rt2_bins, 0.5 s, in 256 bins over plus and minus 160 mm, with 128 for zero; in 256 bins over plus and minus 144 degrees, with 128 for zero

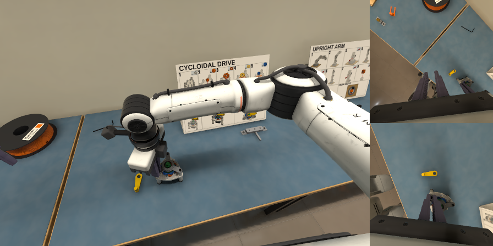R 378 47 94, 0 0 -100, 94 -34 0, 7. L 330 311 305, 0 0 -100, 82 -58 0, 21. Base. Head -9 48. Camera 148 -12 570, 66 -10 -74, -15 -99 0

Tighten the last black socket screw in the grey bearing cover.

0 126 128 129 128 128 77 245 128 128 128 128 128 128 213 128 128 128 128 128
